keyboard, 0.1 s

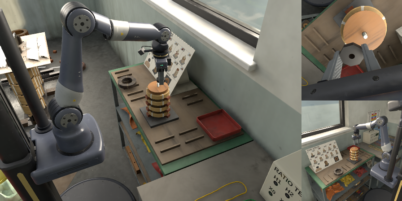R 22 620 933, 0 100 -1, -7 1 100, 40. Base. Camera 881, -3 62 78, 100 4 0

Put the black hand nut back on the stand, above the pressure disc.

> a4 f6 w9 q5 x10
